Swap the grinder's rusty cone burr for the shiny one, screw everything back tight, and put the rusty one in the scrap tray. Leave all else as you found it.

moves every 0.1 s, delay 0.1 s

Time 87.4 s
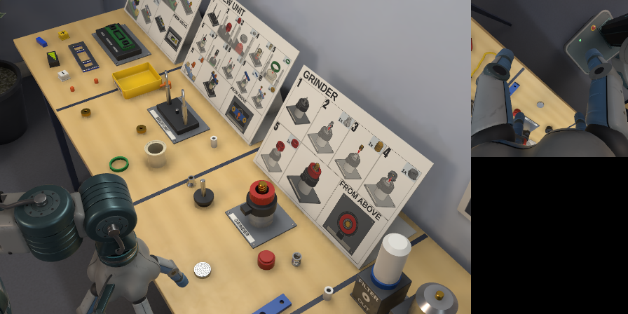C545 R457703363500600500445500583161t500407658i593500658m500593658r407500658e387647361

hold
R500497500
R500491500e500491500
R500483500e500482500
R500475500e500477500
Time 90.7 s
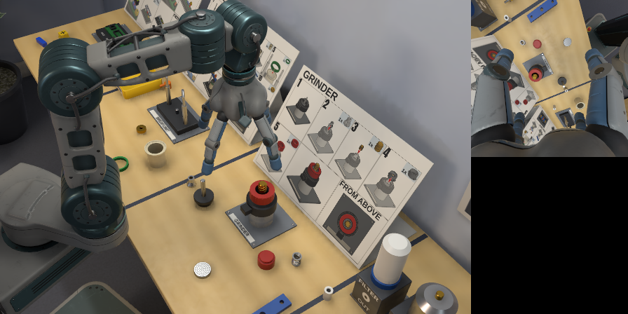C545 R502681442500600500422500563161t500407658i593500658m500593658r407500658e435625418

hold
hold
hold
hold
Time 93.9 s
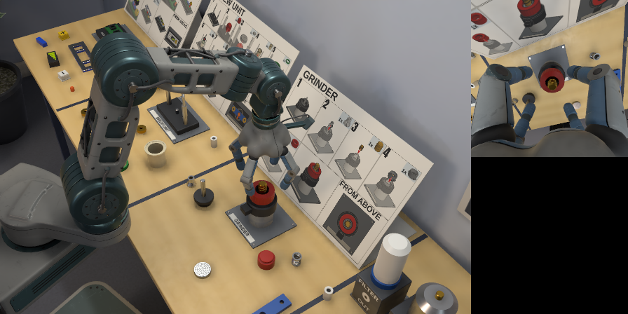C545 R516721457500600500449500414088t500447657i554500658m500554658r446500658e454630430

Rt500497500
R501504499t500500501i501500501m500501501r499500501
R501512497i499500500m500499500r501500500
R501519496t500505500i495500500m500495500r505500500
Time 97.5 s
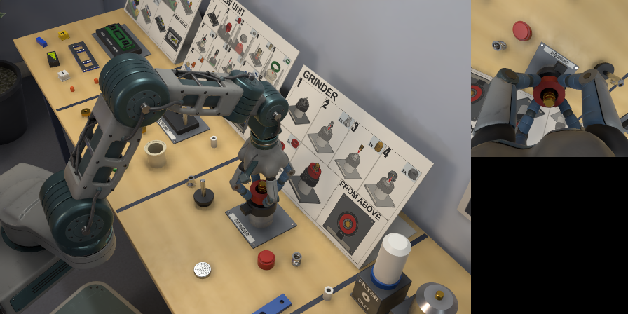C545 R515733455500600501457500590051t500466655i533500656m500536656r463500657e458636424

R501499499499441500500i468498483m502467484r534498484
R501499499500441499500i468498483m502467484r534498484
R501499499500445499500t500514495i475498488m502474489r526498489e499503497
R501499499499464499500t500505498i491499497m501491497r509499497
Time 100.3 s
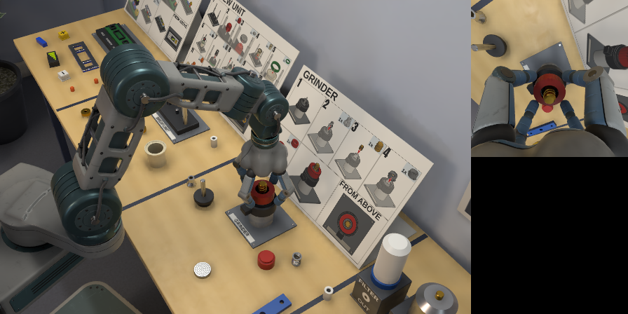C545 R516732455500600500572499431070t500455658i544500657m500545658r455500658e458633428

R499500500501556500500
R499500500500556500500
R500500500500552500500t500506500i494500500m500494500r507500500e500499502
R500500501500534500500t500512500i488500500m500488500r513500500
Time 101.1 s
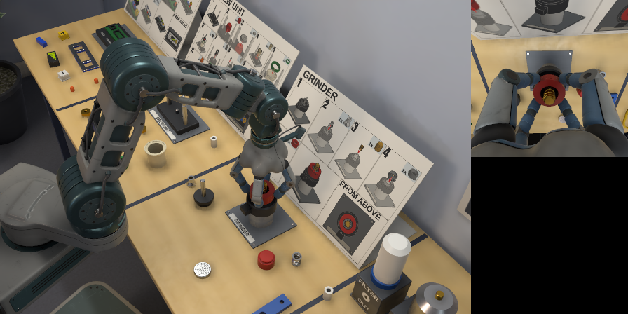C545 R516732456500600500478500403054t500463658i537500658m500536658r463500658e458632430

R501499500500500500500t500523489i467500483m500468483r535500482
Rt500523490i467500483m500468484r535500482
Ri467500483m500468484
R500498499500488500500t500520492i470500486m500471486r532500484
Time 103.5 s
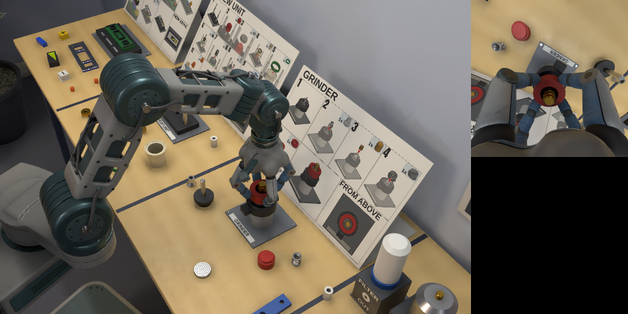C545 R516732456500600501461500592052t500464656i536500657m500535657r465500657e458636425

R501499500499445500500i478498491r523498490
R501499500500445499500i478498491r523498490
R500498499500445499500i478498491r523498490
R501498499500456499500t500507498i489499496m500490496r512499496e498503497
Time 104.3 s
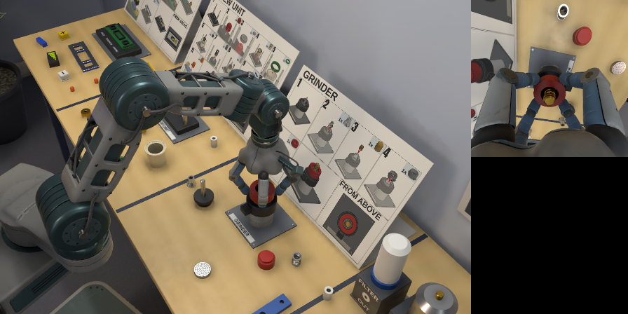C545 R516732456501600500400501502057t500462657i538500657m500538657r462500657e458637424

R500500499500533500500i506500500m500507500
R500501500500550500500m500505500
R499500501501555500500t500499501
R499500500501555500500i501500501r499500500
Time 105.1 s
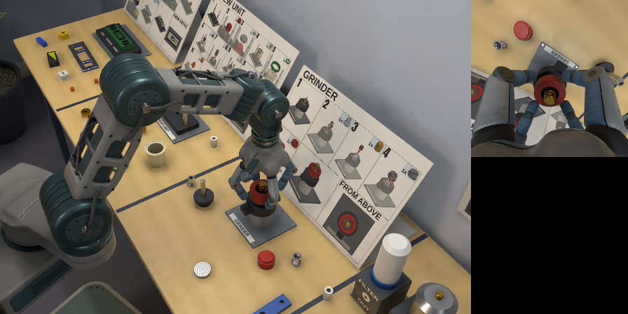C545 R516732455500600500477500597070t500456658i545500658m500545657r456500658e458636425

R500500501500555500500
R500499500501556500500
R500500500501556500500e500500500
R500500500500555501500
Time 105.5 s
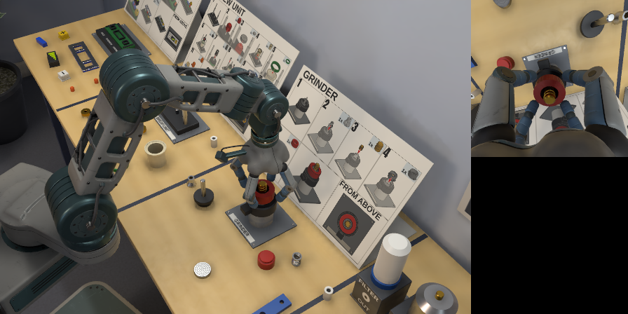C545 R516732456501600500556499583070t500456658i545500658m500545657r456500658e458634426

R500500500500555501500
R500500500500556500500
R500500499500556500500
R500500499500555500500
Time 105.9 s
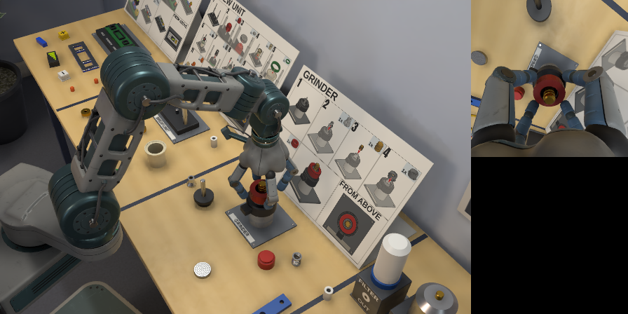C545 R516732456500600500599500517070t500456658i545500658m500545657r456500658e458634427

R500500500500555500500e500500499
R500500500501555500500
R500499499501555500500
R500500500500556500500
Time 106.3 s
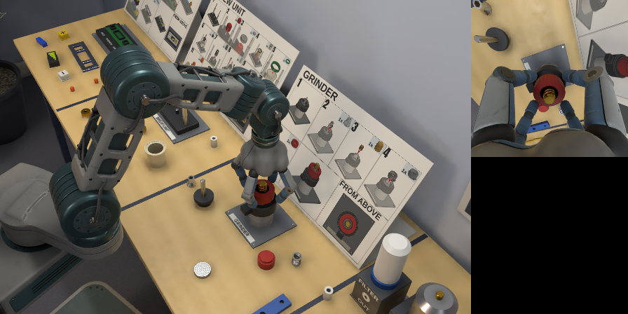C545 R516732455500600500580500440070t500456658i545500658m500545657r456500658e458633427

R500500501500556500500
R499500501500555500500
R500500500500555500500
R500500500500544500500t500512500i487500500m500489501r512500500
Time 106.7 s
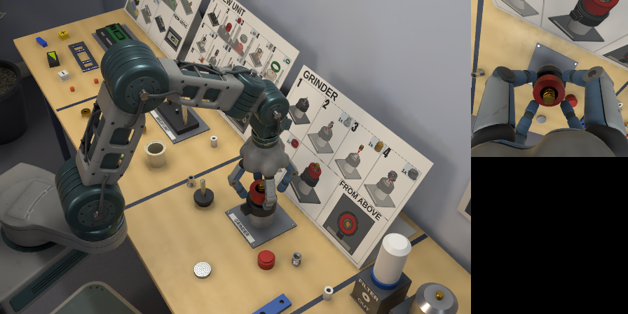C545 R516732456500600500511500401070t500456658i545500658m500545657r456500658e458632429

R500500499500524500500t500513500
R500500500500508500500t500508500i488500500m500488500r512500500
Rt500500499i499500499m500494499r500500499
R500500499t500508497i489500496m500491497r510500496
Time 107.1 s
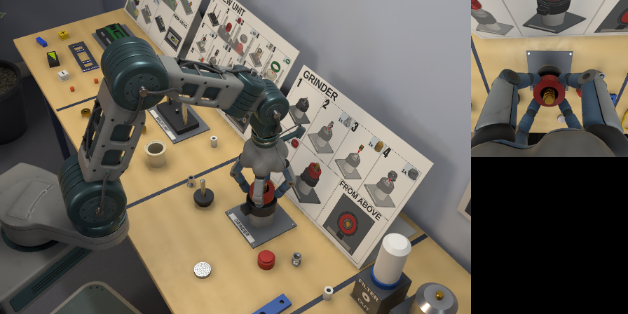C545 R516732456500600500479500402054t500463659i536500659m500537658r463500659e458632430

Rt500515494i480500492m500482493r520500492
Rt500520492i473500488m500475489r528500489
R500499500500496500500t500519493r527500489
R500499500500476500500i474500489
R500499500500453500500e500503494
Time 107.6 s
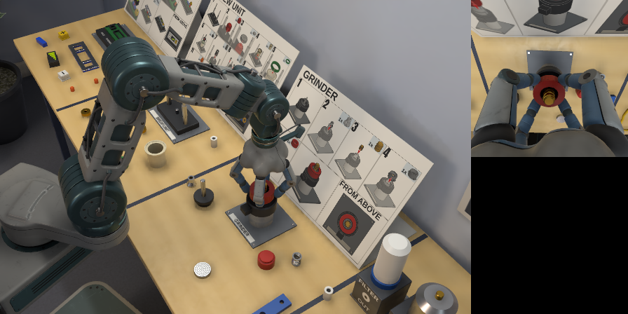C545 R516732456500600500485500401052t500464657i535500657m500535658r464500657e458632430

R500499500500442500500
R500499500500440500500
R500499500500440500500
R500499500500439500500
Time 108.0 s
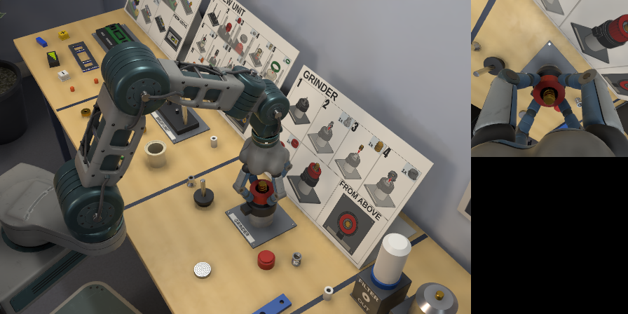C545 R516732456500600500563500422052t500464657i535500657m500535658r464500657e458633428

R500499500500439500500
R500499500500440500500
R500499500500440500500e500504494
R500499499500440500500
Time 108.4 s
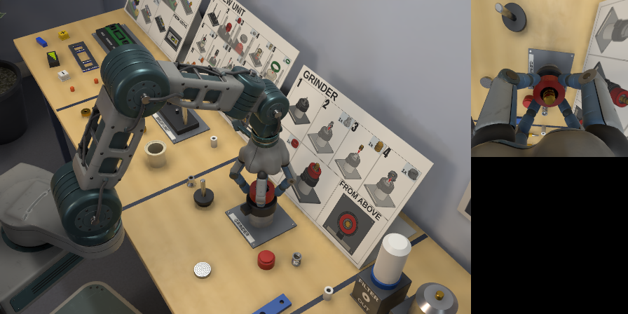C545 R516732456500600500600500500052t500464657i535500657m500535658r464500657e458633428

R500499499500439500500
R500499499500440500500
R500499499500440500500
R500499499500440500500
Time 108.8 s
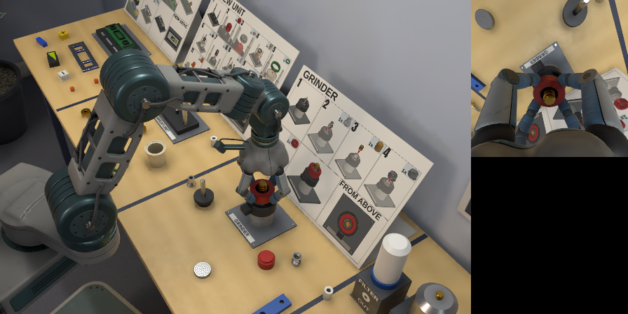C545 R515732456500600500564500577052t500465657i535500658m500535658r464500657e458635426

R500499499500440499500
R501499499500440499500
R501499499499439500500i474499489m500475489r526499489e500505497
R501499500499439500500i474499489r526499489
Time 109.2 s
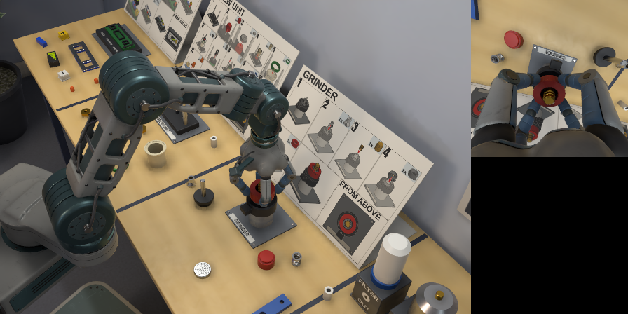C545 R516732456500600500481500598052t500465657i535500658m500535658r464500657e458635425

R501499499500440500500i474499489r526499489
R501499499500440499500i474499489r526499489
R501499499500440499500i474499489r526499489
R501499499500444500500t500514496i480499493m500481493r520499493
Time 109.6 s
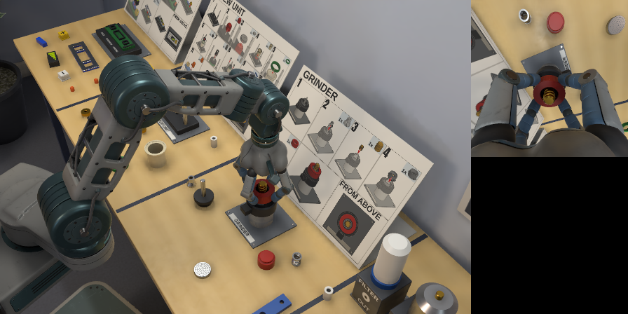C545 R516732456500600500412500547052t500465657i535500657m500535658r464500657e458636424

R501499499500463500500t500505499i493500498m500493498r507500498
R500499499500483499500t500499500i501500500m500501500r499500500
R500499500500494499500t500497500i503500500m500503500r497500500
R500499500500501500500t500495500i505500500m500505500r496500500
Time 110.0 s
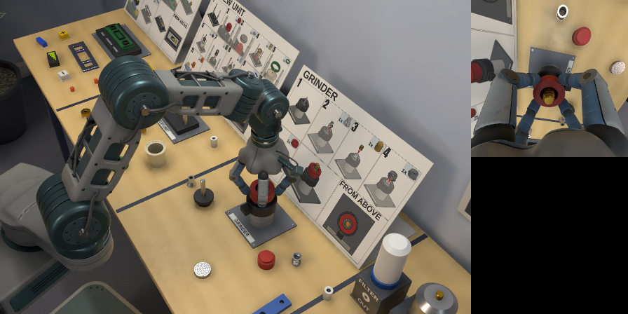C545 R516732455501600500400501502055t500463658i536500658m500537658r462500658e458636424

R500500500500523500500t500492499i509500499m500508499r492500499
R500500501500546500500t500494500i507500500r494500500e500501500
R500500501500558500500t500497500m500503500r497500500
R500500500500561500500
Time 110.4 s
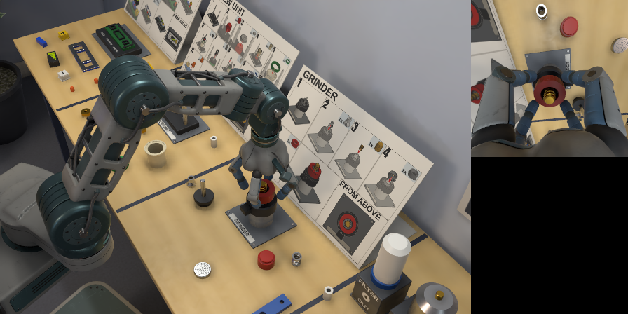C545 R516732455501600500410501544070t500455657i544500657m500545657r455500657e458636424

R500500501501561500500
R500500501501560501500
R500500500500560501500
R500500500500560500500
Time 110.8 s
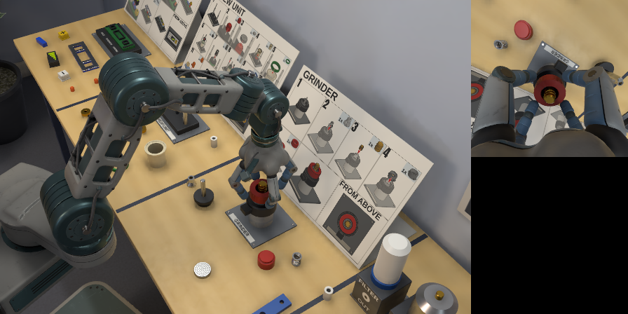C545 R516732455500600500477500597070t500455657i545500658m500544658r455500658e458635425

R500500500500560500500e499500500
R500500499500560500500
R500500499501560500500
R500500501501560500500
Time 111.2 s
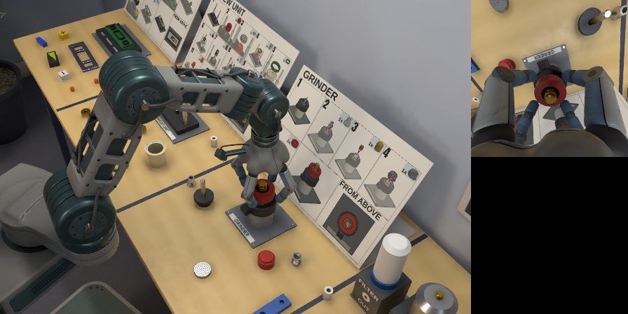C545 R516732455501600500561500579070t500455657i545500658m500544658r455500658e458635425

R500500501501560500500
R500500500500560501500
R500500499500560501500e501499500
R500500499500560500500
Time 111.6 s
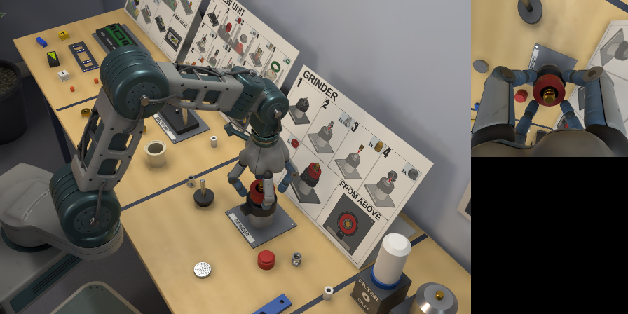C545 R516732456500600500600500503070t500455657i545500658m500544658r455500658e458634427

R500500499500560500500
R500500501501560500500
R500500501501560500500
R500499499500560500500
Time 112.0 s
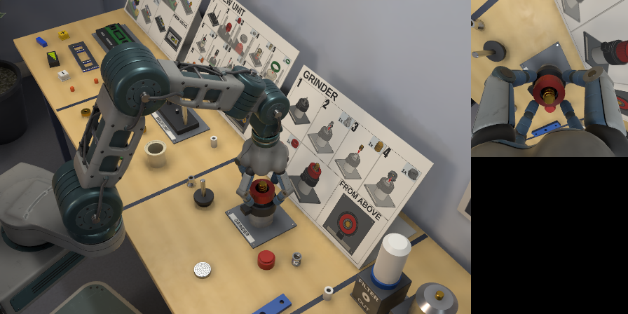C545 R516732456500600500566500425070t500455657i545500658m500544658r455500658e458633428

R500500500500560500500e499499502
R500500501500557500500t500506500i493500500m500494500r506500500
R500499499500537500500t500512500i487500500m500488500r512500500
R500500500500516500500t500512500i487500500m500488500r512500500
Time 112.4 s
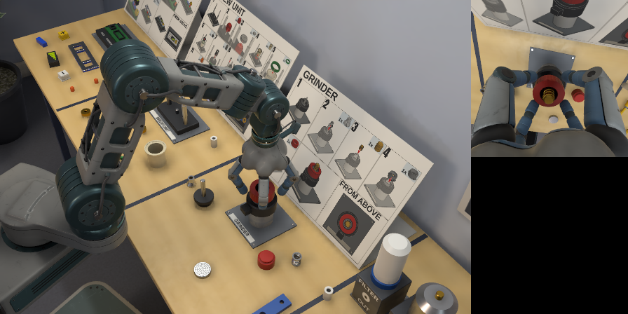C545 R516732456500600500489500401064t500459658i541500658m500542658r458500658e458632429

Rt500502499i496500499m500496499r503500499
Rt500506497i490500496m500490496r511500496
Rt500513494i481500491m500481491r520500491
Rt500515494i477500490m500477490r524500490
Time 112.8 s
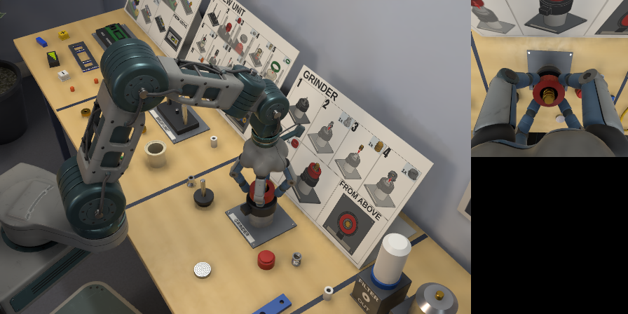C545 R516732456500600500482500402053t500463657i535500657m500536657r463500657e458632429

Ri478500491m500478491
R500499500500487500500
R500499500500464500500
R500499500500447500500
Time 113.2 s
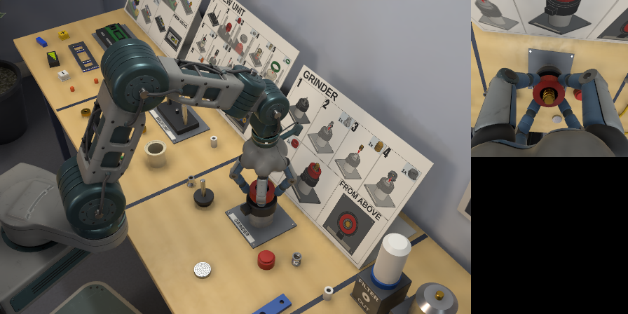C545 R516732456500600500496500400052t500464656i534500657m500535657r463500657e458632429

R500499500500441500500
R500499500500440500500
R500499500500440500500e500504494
R500499500500441500500
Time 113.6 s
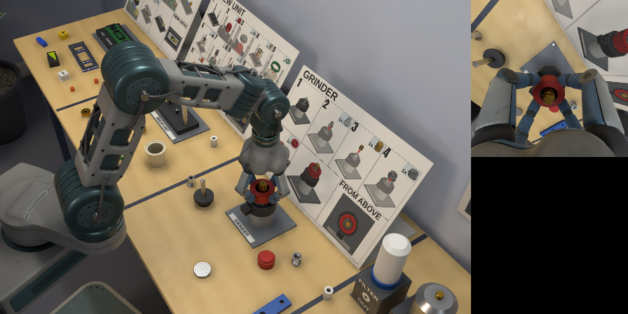C545 R516732456500600500573500432052t500464656i534500657m500535657r463500657e458633428

R500498500500441500500
R500499500500441500500
R500499500500441500500
R500499500500440500500
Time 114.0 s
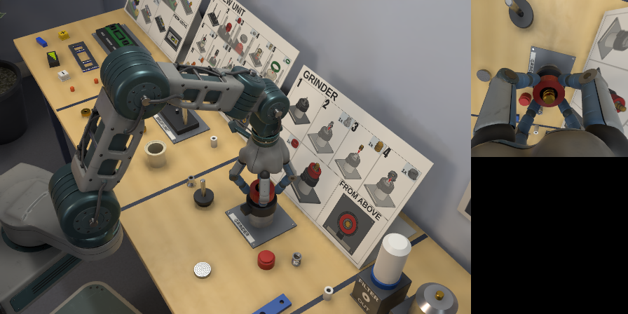C545 R516732456500600500599500512052t500464656i534500657m500535657r463500657e458634427

R500498500500440500500
R500498500500441499500
R500498499500441499500e499503495
R500498499500440500500
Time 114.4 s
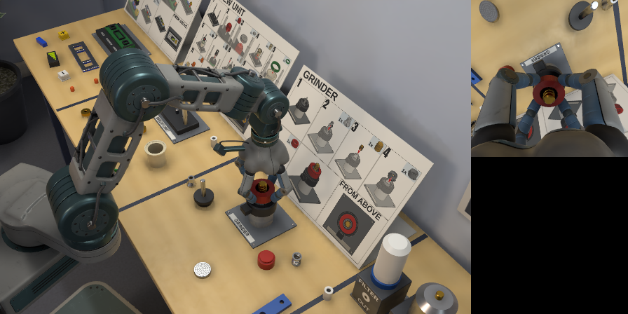C545 R515732456500600500555500583052t500464656i534500657m500535657r463500657e458634426

R500498499500440500500
R500498500500441499500
R500498500500441499500
R500498500500441500500
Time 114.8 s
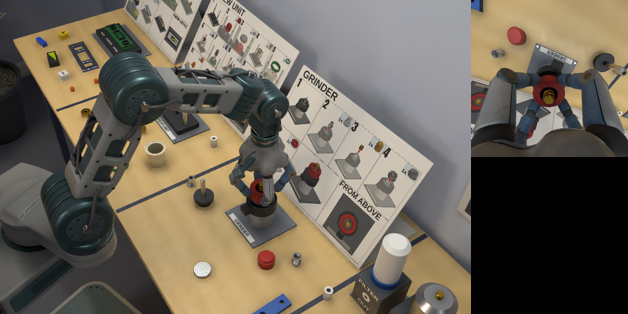C545 R515732456500600501472500596052t500464656i534500657m500535657r463500657e458635424

R500498500499440500500i479499491r523499491e498504497
R500498500500440499500i479499491r523499491
R500499500500440499500i479499491m499479492r523499491
R501499501500454500500i479499491m499479492r523499491
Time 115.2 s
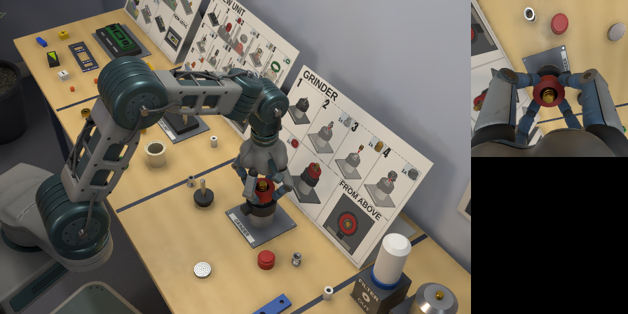C545 R515731455500600500408500540052t500464656i534500657m500535657r463500657e458636424

R500499500500477500500i479499491m499479491r523499490
R499498499i479499491m499479491r523499490
R499498499i479498491m499479491r523498490
Ri479498491m499479491r523498491
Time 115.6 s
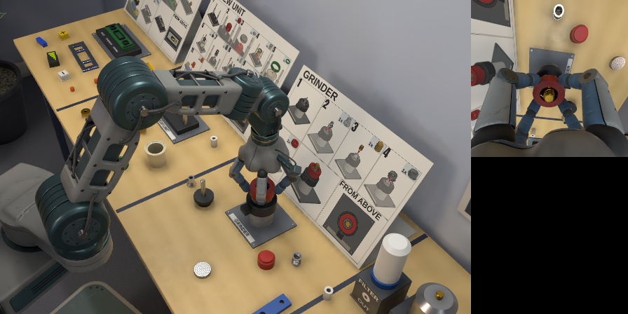C545 R516730456500600501400500509052t500464656i534500657m500535657r463500657e457636423

Ri479498491m499479491r523498491
Ri479498491m499479491r523498491
Ri479498491m499479492r523498491
Ri479498491m499479492r523498491
R500498500i479498491m499479492r523498491
R500488500i479498491m499479492r523498491
R500477500i479498491m499479492r523498491
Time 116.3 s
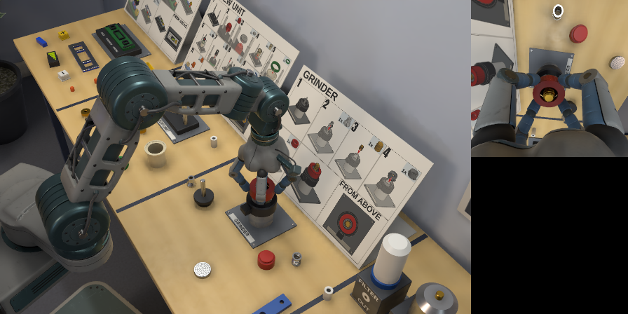C545 R516730456500600500400500510052t500464656i534500657m500535657r463500657e457636423

R499470500i479498491m499479492r523498491
R498469500500501500500i479498491m499479492r523498491
R490474497500506500500i479498491m499479492r523498491
R478482492500515501500i479498491m499479492r523498491
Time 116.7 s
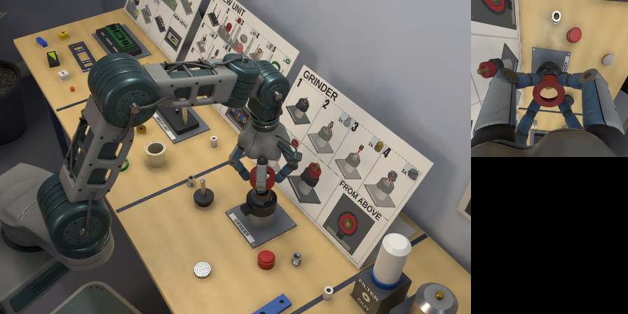C545 R515719456501600501401501510052t500464656i534500657m500535657r463500657e454633422

R463496487500530501500i479498491m499479492r523498491
R453509485500544500500i479498491m499479492r523498491
R449523483500553500500i479498491m499479492r523498491
R451532483500556501500i479498491m499479492r523498491
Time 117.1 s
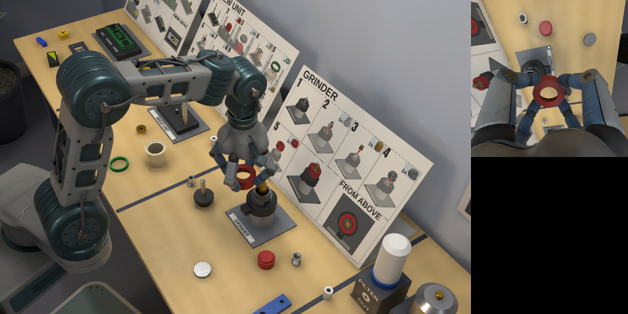C545 R501716451501600501413501549052t500464656i534500657m500535657r463500657e442628415

R457541485500557502500i479498491m498479492r523498491
R465548488500556501500t500513496i479498491m498479492r523498491e495502495
R474552491500552501500i479498492m498479492r523498491
R482552493501544501500i479497492m498479492r523498491
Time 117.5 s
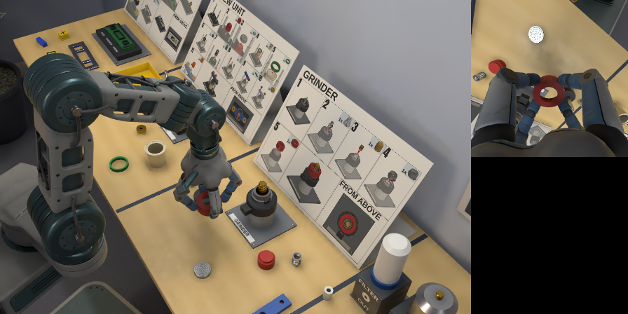C545 R483733444501600500476501597052t500464656i534500657m500535657r463500657e434627410

R491544497501528500500i479497491m498479492r523497491
R497534498500512500500i479497491m498479492r523497491
R499522499500503500500i479497491m498479492r523497491
R500513500i479497492m498479492r523497491
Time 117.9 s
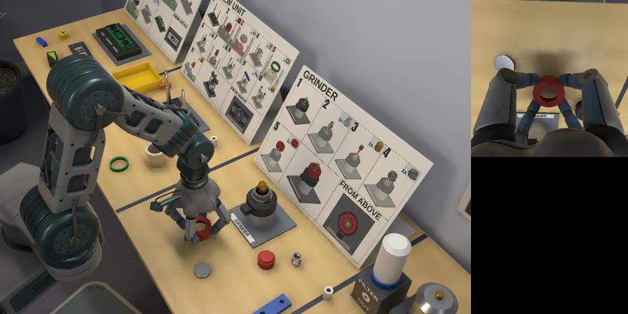C545 R478752442500600500520500598052t500464656i534500657m500535657r463500657e442630416

R500506500i479497492m498479492r523497491
Ri479497491m498479491r523497490
Ri479497491m498479491r523497490
Ri479497492m498479492r523497491
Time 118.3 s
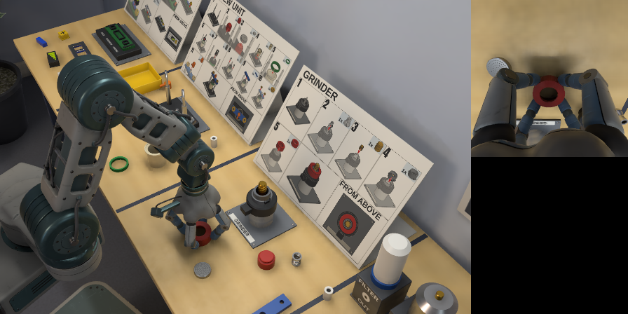C545 R478756442500600500521500598052t500464656i534500657m500535657r463500657e444632418

Ri479497492m498479492r524497491
Rt500507498i489498496m499489496r512498496
R500500500500498500500t500499500i500500499m500500499r500500499
R500500500500497500500t500498500i502500500m500502500r498500500
R500500500500496500500t500496500i504500500m500504500r496500500
R500493500t500496500i504500500m500504500r496500500
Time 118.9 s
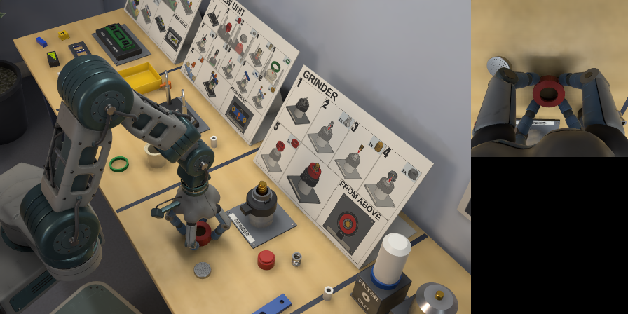C545 R478756442500600500518500598057t500462657i536500657m500537656r461500657e444632418

R501482500
R502469500500504500500i504500500m500503500r499500500
R504459501500513500500t500499501i503500501m500502501
R511452504500528500500t500500501i498500500m500498500r502500500
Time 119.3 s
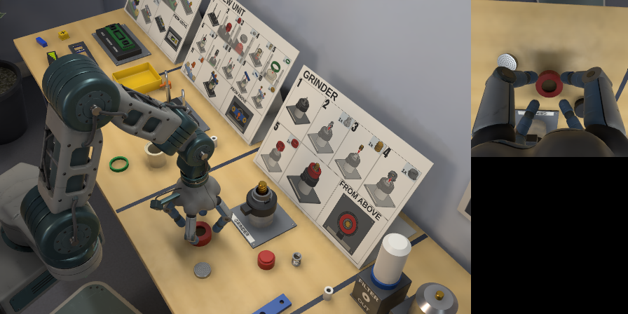C545 R479746442500600500521500598064t500458657i541500657m500541657r458500657e440629414

R521448508500544500500t500504500i492500499m500493499r507500499
R532450512500554500500t500501500i498500500m500498500r501500500
R541455514500558501500i502500501m500502501r499500501
R548463516500558501500t500500501i503500501m500502501r499500501
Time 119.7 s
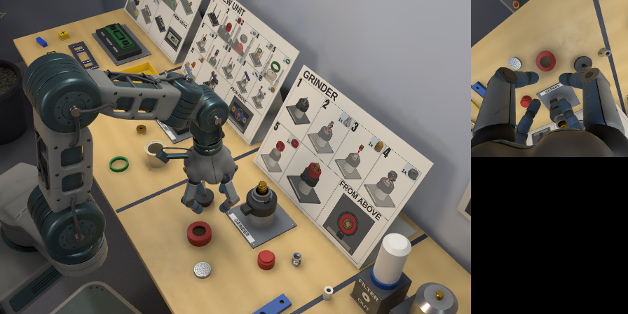C545 R488725446501600500575499566059t500460657i537500657m500538657r461500656e434626410

R553472519500558500500e534509522
R551485519500551500500t500502500i497500500m500497500r502500500
R543498515500539500500i499500500m500499500r501500500
R532510511500525499500t500503499i497500499m500498499r502500499
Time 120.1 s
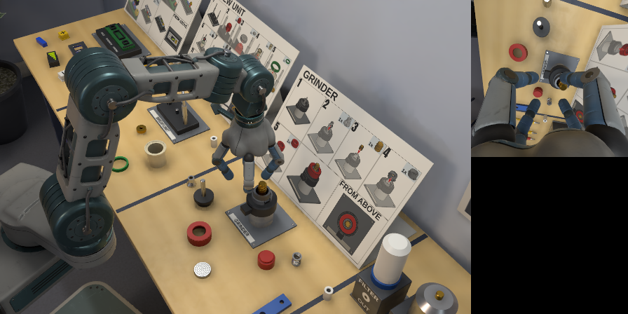C545 R509715453500600500600500495059t500461658i538500657m500538657r461500657e447629419

R518521506500513499500t500501500i499500500m500499500r501500500
R507526502500505499500t500502500i497500500m500498500r502500500
R502529501t500505498i491500498m500492498r508500498
R501527501t500502500i498500500m500498500r502500500
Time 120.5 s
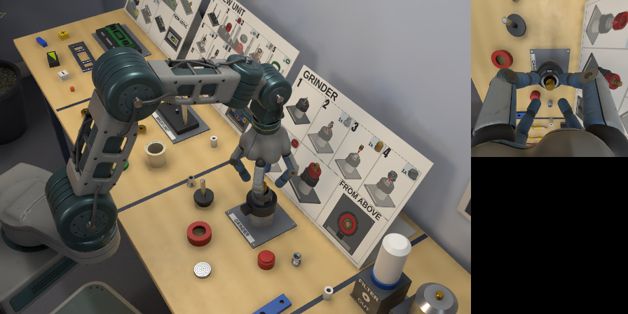C545 R516724455500600500597500477055t500463657i536500657m500537657r463500657e456633424

R500524501t500506499i492500498m500492498r508500498
R499517500t500508501i493500501m500493501r507500501
R499508500t500510500i491500501m500491501r509500501
R500502500t500509501i502500502m500492502r508500502
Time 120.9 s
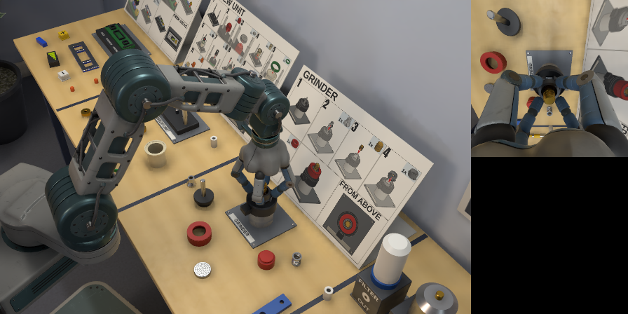C545 R516733456500600500597500477039t500471657i528500657m500528656r471500656e459635426

Rt500501499i497500498m500498499r502500499
Rt500506496i487500493m500489494r510500494
Rt500512493i478500489m500481489r518500490
Rt500511495i483500492m500484492r516500492
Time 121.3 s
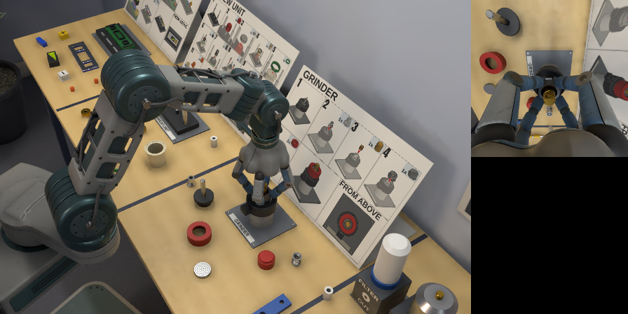C545 R516733456500600500597500477035t500472657i527500656m500526657r472500657e459635426

R500498500t500508497i487500495m500489495r512500495
R500488499i486500494m500488494r513500494
R500477499t500510496i484500493m500485493r515500493
R500468499t500511495i481500492m500483492r517500492
R500466499t500512495i480500491m500482491r518500491
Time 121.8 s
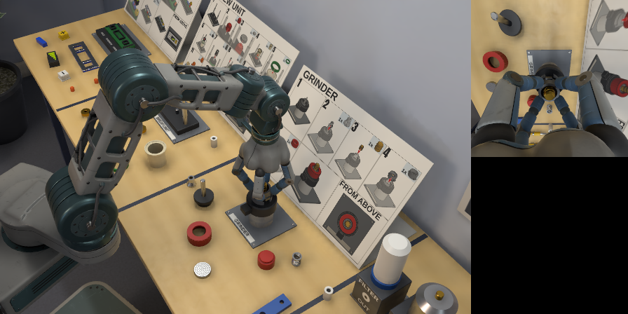C545 R516728455500600500597500477035t500473657i526500656m500526656r473500656e457634425

R499468495500501500500
R496473489500503500500
R491482474500510500500e485495481
R485492458500517501500
